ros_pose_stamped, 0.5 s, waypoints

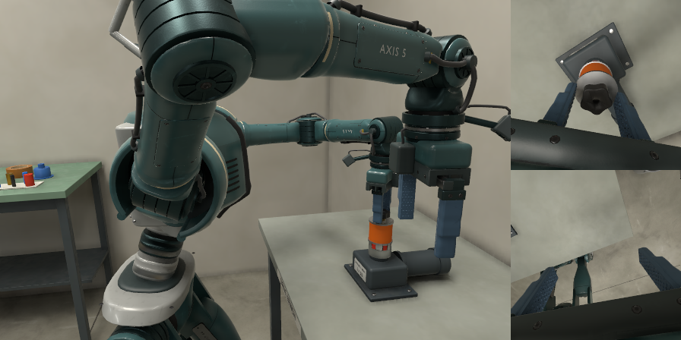R 409 -309 323, 0 0 -100, 0 -100 0, 110. L 484 88 186, 1 1 -100, 56 83 2, 51. Base. Camera 203 -765 523, -3 97 -25, 100 2 -3
right_pose: {position: {x: 0.4090, y: -0.3089, z: 0.3229}, orientation: {x: -1.000, y: 0.000, z: 0.000, w: 0.000}}
right_gripper: {position: 0.1100}
left_pose: {position: {x: 0.4842, y: 0.0883, z: 0.1864}, orientation: {x: 0.296, y: 0.955, z: 0.007, w: 0.003}}
left_gripper: {position: 0.0514}
base: {forward: 0.0000, left: 0.0000, turn_left: 0.000}

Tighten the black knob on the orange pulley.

left_pose: {position: {x: 0.4843, y: 0.0885, z: 0.1865}, orientation: {x: 0.137, y: 0.990, z: 0.006, w: 0.002}}
left_gripper: {position: 0.0573}
base: {forward: -0.0001, left: 0.0002, turn_left: 0.000}
